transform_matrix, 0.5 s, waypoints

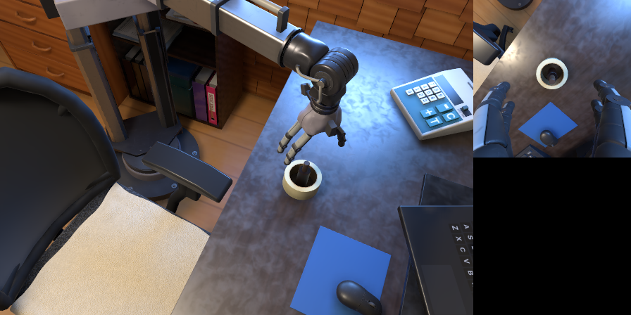R 741 362 927, 0 0 -100, 0 100 0, 126, tips 19 -74 146, 18 74 146, -18 74 147, -18 -74 147. Camera 1171 -15 1684, -51 21 -83, 37 93 1
matrix: -1.000 0.000 0.000 0.741 0.000 1.000 0.000 0.362 0.000 0.000 -1.000 0.927; gripper: 0.126; thumb: 0.019 -0.074 0.146; index: 0.018 0.074 0.146; middle: -0.018 0.074 0.147; ring: -0.018 -0.074 0.147

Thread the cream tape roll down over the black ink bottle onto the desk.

matrix: -1.000 0.000 0.000 0.741 0.000 1.000 0.000 0.362 0.000 0.000 -1.000 0.980; thumb: 0.019 -0.074 0.147; index: 0.018 0.074 0.147
